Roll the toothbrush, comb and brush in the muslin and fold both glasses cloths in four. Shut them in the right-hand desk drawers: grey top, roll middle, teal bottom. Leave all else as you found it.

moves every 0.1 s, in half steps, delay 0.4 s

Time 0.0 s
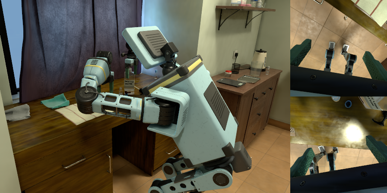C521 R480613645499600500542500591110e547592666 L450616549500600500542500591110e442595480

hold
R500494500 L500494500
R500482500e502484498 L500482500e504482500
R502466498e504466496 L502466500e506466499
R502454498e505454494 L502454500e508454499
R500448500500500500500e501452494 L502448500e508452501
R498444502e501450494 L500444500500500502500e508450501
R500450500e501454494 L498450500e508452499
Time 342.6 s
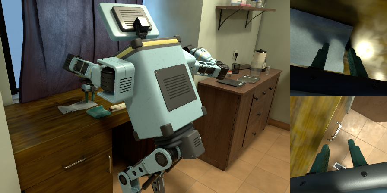C521 R586621692502596527600500494040e630591619 L407659627494600494569509572040e404574559

hold
hold
L498508500498500500496
hold
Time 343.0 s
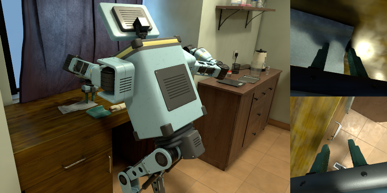C521 R586621692502596527600500494040e630591619 L407660627494600494569509572040e404575559

L498508500500498502496
hold
L496508498500500502496
hold
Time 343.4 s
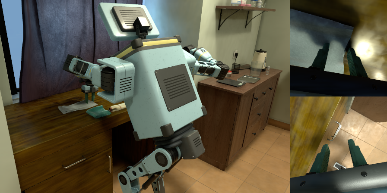C521 R587621692502596527600500494040e630591619 L408660627495600494569508572035e404575559

L496508498498500502496
hold
L496508498498500500497
hold
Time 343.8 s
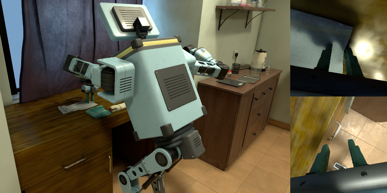C521 R587621692502596527600500494040e630591619 L408660627494600495569508572027e404575559

hold
hold
L496508498498500502496
hold
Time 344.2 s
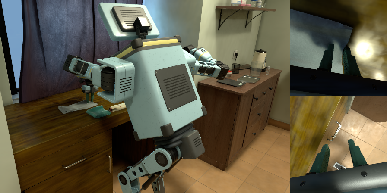C521 R587621692502596527600500494040e630591619 L408660627495600494569508572021e404575559

L498508498500498502496
hold
L498508498500500500496
hold
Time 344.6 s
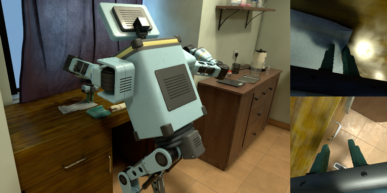C521 R587621692502596527600500494040e630591619 L407660627494600494569509572018e404575559

L500508498498500500497
hold
L500508500500500498497
hold
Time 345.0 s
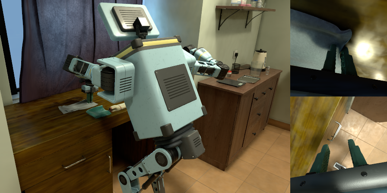C521 R586621692502596527600500494040e630591619 L407660627494600494568509573008e404575559

hold
hold
hold
hold
